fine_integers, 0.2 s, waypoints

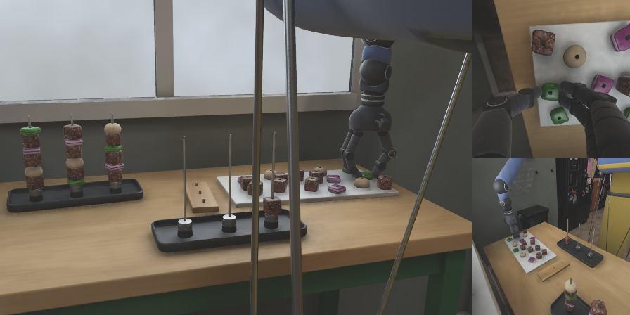R 814 -487 34, 0 1 -100, 26 97 1, 32, tips 0 -29 177, 15 25 178, -15 25 178. Camera -246 346 414, 89 -38 -26, -39 -92 2
81352,-48672,3413,4131,31120,107,3169,0,-2919,17716,1517,2504,17818,-1517,2497,17821

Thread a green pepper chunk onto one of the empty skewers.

81299,-48698,3275,4130,31122,78,2805,0,-2519,17616,1517,2404,17818,-1517,2397,17821
